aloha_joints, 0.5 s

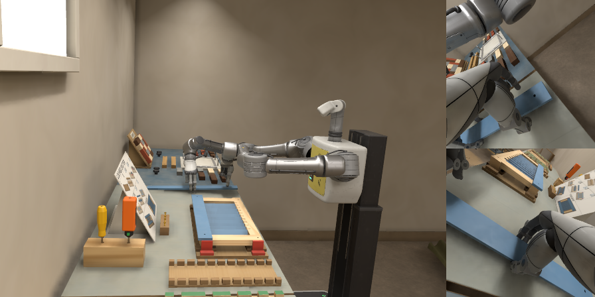R joints 58 51 -36 72 102 -87 -57, 706 -310 865, -5 0 -100, 9 100 0, 47, tips 13 18 134, 26 81 136, 7 81 135, -11 47 61. L joints 88 11 -73 90 84 -52 4, 518 -284 905, 0 -1 -100, 5 100 -1, 44, tips 12 -9 132, 16 -93 134, 7 -47 80, -11 -43 71. Torso joints 626. Base. Camera 845 1733 1475, -14 -97 -18, -99 13 6
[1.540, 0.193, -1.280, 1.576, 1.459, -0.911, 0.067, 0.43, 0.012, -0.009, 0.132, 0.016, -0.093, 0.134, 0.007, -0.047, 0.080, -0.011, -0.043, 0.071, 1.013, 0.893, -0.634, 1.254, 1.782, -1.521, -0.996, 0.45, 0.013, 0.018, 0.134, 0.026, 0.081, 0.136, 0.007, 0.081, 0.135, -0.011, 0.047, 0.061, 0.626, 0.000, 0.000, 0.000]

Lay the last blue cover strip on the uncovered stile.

[1.530, 0.462, -1.250, 1.865, 1.421, -0.952, 0.261, 0.43, 0.012, -0.009, 0.132, 0.016, -0.092, 0.133, 0.007, -0.047, 0.079, -0.011, -0.043, 0.071, 1.019, 0.931, -0.631, 1.392, 1.784, -1.476, -0.819, 0.31, 0.014, 0.039, 0.130, 0.025, 0.069, 0.134, 0.007, 0.069, 0.133, -0.011, 0.046, 0.061, 0.629, 0.000, 0.000, 0.000]
